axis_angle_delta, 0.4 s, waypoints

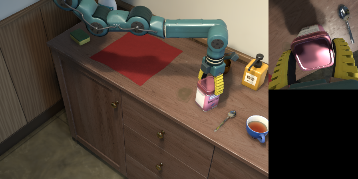R 219 -520 101, 0 -1 -100, -34 -94 0, 78. Base. Camera -734 -974 1082, 53 48 -70, 65 -76 -2

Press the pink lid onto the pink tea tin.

position: -0.1 0.1 -1.7; rotation: 0.74 0.67 -0.12 0.2; gripper: 6.8
base: 0.0 0.0 0.0
